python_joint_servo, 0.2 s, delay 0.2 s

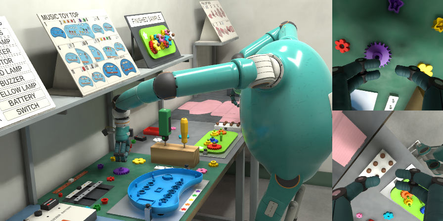R joints 79 103 -91 135 86 -64 -90, 285 -360 124, 0 0 -100, -77 64 0, 25, tips 0 -22 130, 12 21 131, -12 21 131. L joints 77 60 -85 73 -87 68 -46, 532 337 44, 0 0 -100, 26 -96 0, 25, tips 0 22 130, 12 -20 130, -12 -20 131. Torso joints 485. Base. Camera -389 1736 677, 45 -86 -25, -89 -45 -3
right.servo_j([1.382, 1.789, -1.591, 2.359, 1.505, -1.122, -1.576])
right.gripper.move(0.025)
right.move_thumb(0.000, -0.022, 0.130)
right.move_index(0.012, 0.021, 0.131)
right.move_middle(-0.012, 0.021, 0.131)
left.servo_j([1.340, 1.053, -1.480, 1.282, -1.510, 1.193, -0.804])
left.gripper.move(0.025)
left.move_thumb(0.000, 0.022, 0.130)
left.move_index(0.012, -0.020, 0.130)
left.move_middle(-0.012, -0.020, 0.131)
torso.move(0.485)
base.move(0.000, 0.000, 0.000)

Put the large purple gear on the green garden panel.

right.move_middle(-0.012, 0.021, 0.130)
left.servo_j([1.323, 1.068, -1.475, 1.246, -1.496, 1.194, -0.869])
left.gripper.move(0.024)
left.move_index(0.012, -0.019, 0.130)
left.move_middle(-0.012, -0.020, 0.130)
